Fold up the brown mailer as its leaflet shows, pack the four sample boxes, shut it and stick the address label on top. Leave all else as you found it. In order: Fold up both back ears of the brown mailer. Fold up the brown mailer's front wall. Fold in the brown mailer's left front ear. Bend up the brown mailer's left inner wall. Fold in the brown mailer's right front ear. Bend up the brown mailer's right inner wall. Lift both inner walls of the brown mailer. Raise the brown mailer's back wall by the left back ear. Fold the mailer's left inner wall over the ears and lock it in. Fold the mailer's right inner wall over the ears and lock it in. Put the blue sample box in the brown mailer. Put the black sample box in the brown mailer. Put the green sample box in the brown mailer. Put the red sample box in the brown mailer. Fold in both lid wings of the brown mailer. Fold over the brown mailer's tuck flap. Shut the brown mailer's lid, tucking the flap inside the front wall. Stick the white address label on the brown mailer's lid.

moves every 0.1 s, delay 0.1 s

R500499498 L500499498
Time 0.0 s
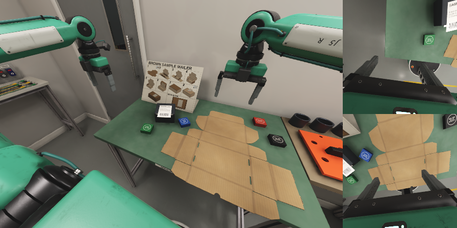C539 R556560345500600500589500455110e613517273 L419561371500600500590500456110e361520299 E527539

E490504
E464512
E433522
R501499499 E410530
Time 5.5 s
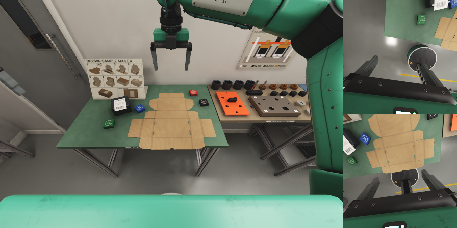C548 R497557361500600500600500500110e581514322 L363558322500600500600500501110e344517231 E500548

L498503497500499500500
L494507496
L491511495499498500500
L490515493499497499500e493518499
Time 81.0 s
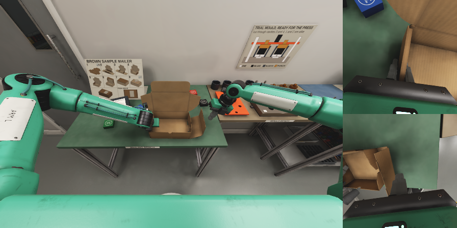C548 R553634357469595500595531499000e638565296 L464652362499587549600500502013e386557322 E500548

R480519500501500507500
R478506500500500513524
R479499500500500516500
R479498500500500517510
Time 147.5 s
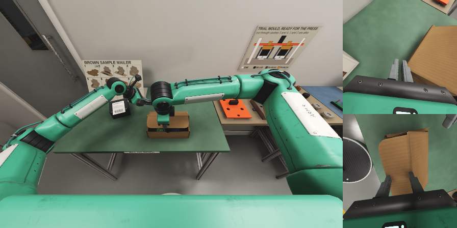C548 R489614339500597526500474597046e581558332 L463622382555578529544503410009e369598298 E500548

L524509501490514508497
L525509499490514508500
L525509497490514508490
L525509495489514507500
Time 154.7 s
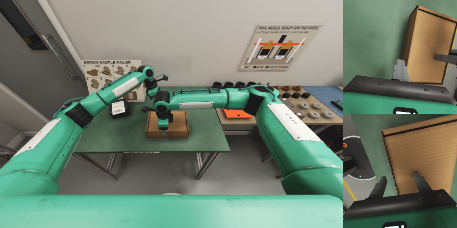C548 R488637342500600504501496600070e579573331 L477627384529595488501487401000e400588322 E500548

R501490499 L481478493509503506500
R504477499 L486483495506502504500
R516470498 L493490496503501502500
R528471498
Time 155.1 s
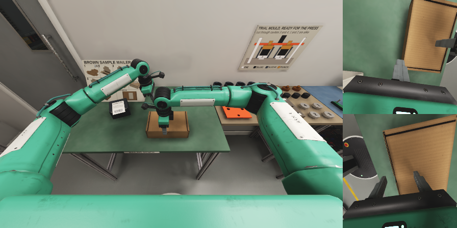C548 R489631342500600503501497600070e580571331 L469619381521598498499498400000e391583320 E500548

R538477498
R540483499
R537487498e534490488
R530490498
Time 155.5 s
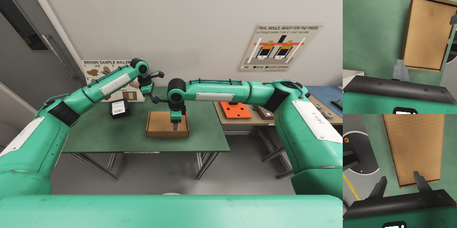C548 R504622342499600503501497600070e594566328 L469619381521598498498499400000e390582320 E500548

R517494499
R506498499499500499500
hold
hold
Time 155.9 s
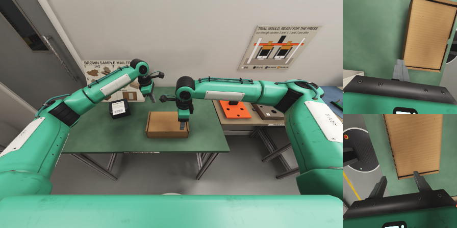C548 R510621342500600503501497600070e601564325 L469619381521598498498499400000e390583320 E500548

hold
hold
hold
L501499498
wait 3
L491501497507497503510
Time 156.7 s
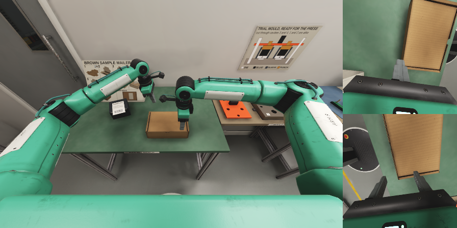C548 R510621342500600503501497600070e601564325 L469619381521598498498499400000e390583320 E500548

L482502494514495505508
L477503492517494505500
L477503491517495505500
L478503492517495505503
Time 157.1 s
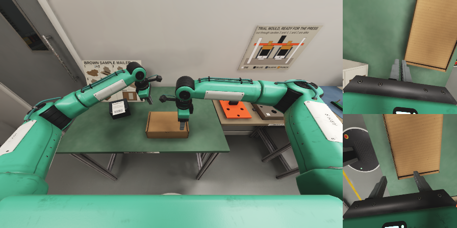C548 R510621342500600503501497600070e601564325 L463620379515598515504515401006e382583315 E500548

L478502493517494505505
L478502492517494505500e478500483
L478502491517494505503e479499483
L478501492517495505500e481503482
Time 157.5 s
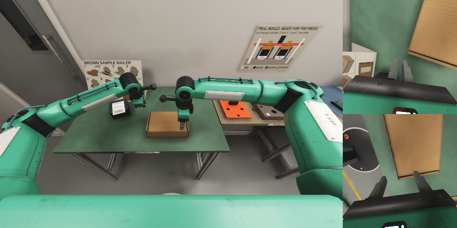C548 R510621342500600503501497600070e601564325 L454622376505592540510539409011e372583307 E500548

L478501492517495505500e483505482
L478501492517494505500
L478501491517494505505
L478501491517494506500
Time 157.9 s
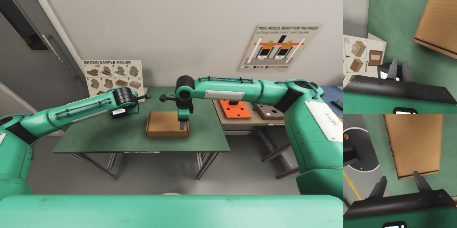C548 R510620342500600503501497600070e601563325 L444622373495579562513562422014e364584299 E500548

L477501491517494506503
L477500491517494505500
L478499491518494505500
L478500490518494506500
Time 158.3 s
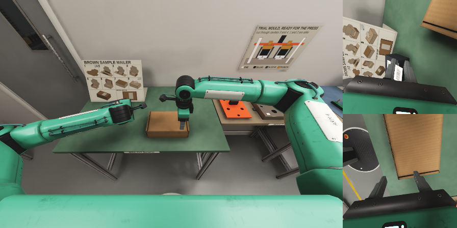C548 R510620342500600503501497600070e601563325 L434622370483560578513580441022e358587291 E500548

L478499489517494506505
L478499489517494505500
L478499490517495505503
L478499489517494505500e495506487
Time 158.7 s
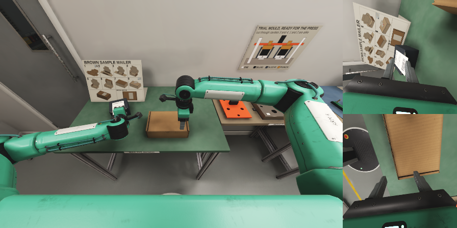C548 R510620342500600503501497600070e601563325 L425622366472537589510593464027e354591284 E500548

L480498489517494505500e496504490
L488499493511497504500
hold
hold
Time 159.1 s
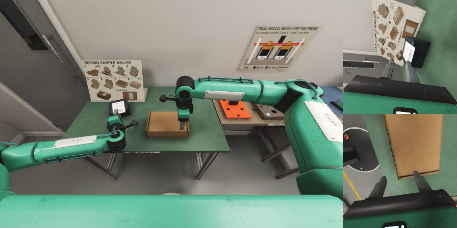C548 R510621342500600503501497600070e601564325 L417623362465515592505599485030e352593279 E500548

hold
hold
hold
L498511506
L494523515
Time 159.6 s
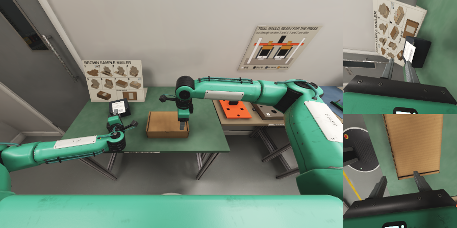C548 R510621342500600503501497600070e601564325 L417623362465515592505599486030e352593279 E500548

L491527522
L490524526
L491515524
L494506519
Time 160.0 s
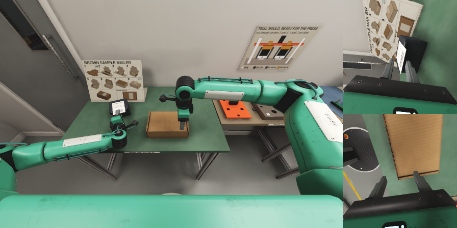C548 R510621342500600503501497600070e601564325 L413634372464515592504599486030e354596280 E500548

L497501510
hold
hold
L501498498500500500470
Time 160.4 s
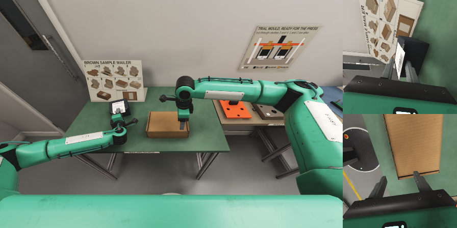C548 R510621342500600503501497600070e601564325 L411635376465515592504599486030e355597281 E500548

hold
hold
hold
L500498499
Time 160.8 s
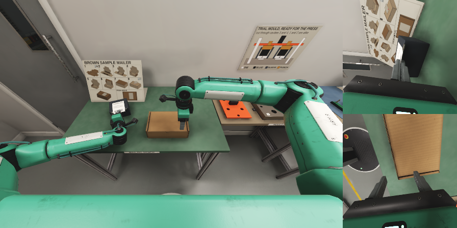C548 R510621342500600503501497600070e601564325 L411635376465515592505599486000e355596281 E500548

L500489499
L500479500e496489503
L501471500500500500500
L501467499
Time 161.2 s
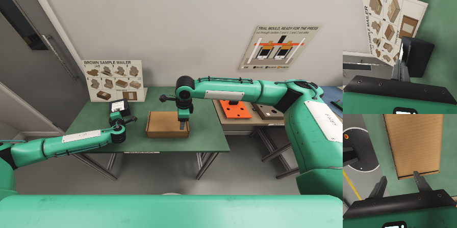C548 R510620342500600503501497600070e601563325 L411629376465515592505599485000e354594281 E500548

L501467499
L501469499
L501480500
hold
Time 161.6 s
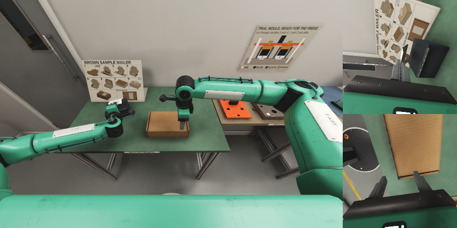C548 R510620342500600503501497600070e601563325 L411617376465515592505599485000e352589281 E500548

hold
hold
hold
hold
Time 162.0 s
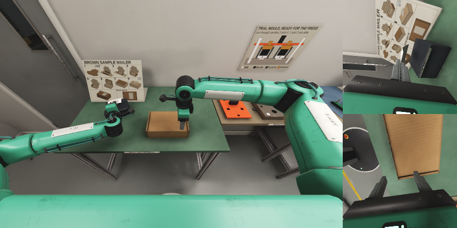C548 R510620342500600503501497600070e601563325 L411616376465515592505599485000e352589281 E500548

R504496510500500502486 L517499494500504500500
R507492523500500504464 L534499488499508500500e508504510
R510489534499499505500 L548500484498510500500e512507515
R511487539499499506473 L554500482498511499500e515510517
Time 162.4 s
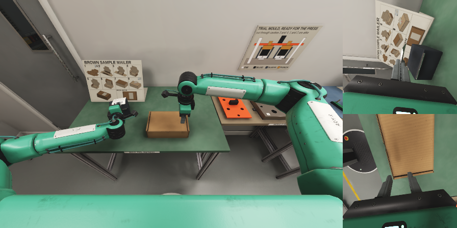C548 R511619347498600502501498600040e603563325 L418616374470516594504599485000e353589282 E500548

R511487541499499506500 L556502481498512499500e517512517
R510487539499500506486 L556501481498513499500e519512518
R509489532499500505500 L556500481498513500500e521513519
R507491525499500504500 L555501481498512500500e524514520
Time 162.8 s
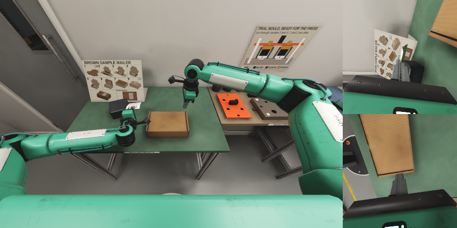C548 R516614366489599500500500600000e605563324 L443617366489520597502598480000e360594289 E500548

R504494514 L555501481498509500500e530517523
R502498504 L554500480499505500500e538520526
R501499499501500500500 L553500480e545523527
L553501480500501500500e550524525
